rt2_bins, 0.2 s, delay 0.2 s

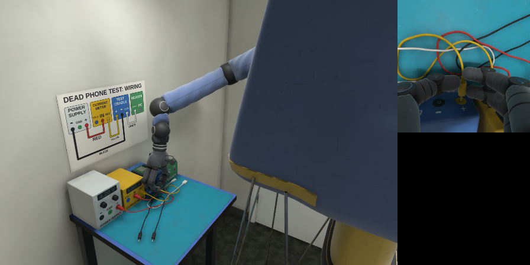R 605 -37 43, -4 22 -97, -6 97 22, 4, tips 0 -16 158, 15 7 161, -15 14 160. Camera -67 614 660, 53 -77 -35, -82 -57 1

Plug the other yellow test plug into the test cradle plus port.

0 130 128 128 128 128 128 255 128 128 128 128 128 128 128 128 128
